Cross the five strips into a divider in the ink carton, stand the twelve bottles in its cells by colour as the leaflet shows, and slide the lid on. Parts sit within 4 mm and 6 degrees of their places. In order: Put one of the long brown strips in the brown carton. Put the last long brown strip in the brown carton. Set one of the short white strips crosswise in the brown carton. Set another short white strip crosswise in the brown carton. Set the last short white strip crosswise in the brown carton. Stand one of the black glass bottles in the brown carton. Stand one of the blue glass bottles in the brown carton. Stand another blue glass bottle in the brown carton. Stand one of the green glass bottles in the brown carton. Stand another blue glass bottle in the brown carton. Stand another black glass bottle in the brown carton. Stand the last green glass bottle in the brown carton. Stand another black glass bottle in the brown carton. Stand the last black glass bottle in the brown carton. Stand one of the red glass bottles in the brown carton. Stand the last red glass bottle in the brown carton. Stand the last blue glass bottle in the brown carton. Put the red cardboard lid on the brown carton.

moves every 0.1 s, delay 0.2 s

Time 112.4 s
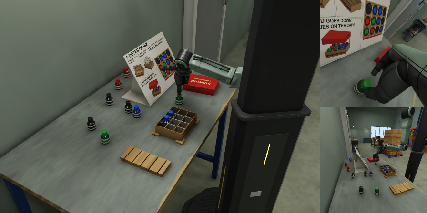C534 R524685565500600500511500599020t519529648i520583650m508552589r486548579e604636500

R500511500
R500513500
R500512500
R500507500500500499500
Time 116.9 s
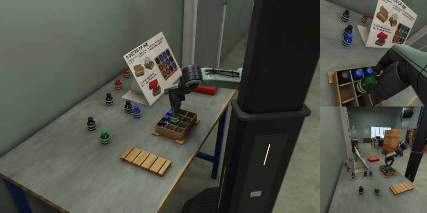C534 R516678506500600501472499596008t520538649i521575650m508554575r486552567e607636510

R500511500
R500513500
R500514500
R501514500
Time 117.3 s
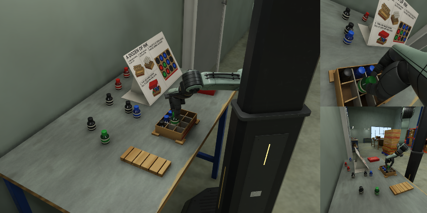C534 R516683506499600502472498596008t520538649i521575650m508554575r486552567e607636511

R501514500
R500512500
R500507500
hold
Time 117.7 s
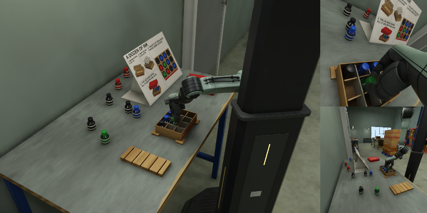C534 R516689506499600502472498596008t520538649i521575650m508554575r486552567e608636511

hold
hold
R500500500t501508498i501493498
R500501500t501500500i500499500
Rt500499500i500501500
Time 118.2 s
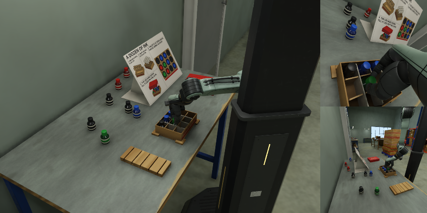C534 R516690506499600501472498596008t520538649i521575650m508554575r486552567e608636511

hold
Rt500499500i500501500
Ri500501500
Rt500495500i499505500m500500501r500500501
R500498500t500493500i499507500m500500502r500498505
R499490501t500494500i499505500m500498509r500496508
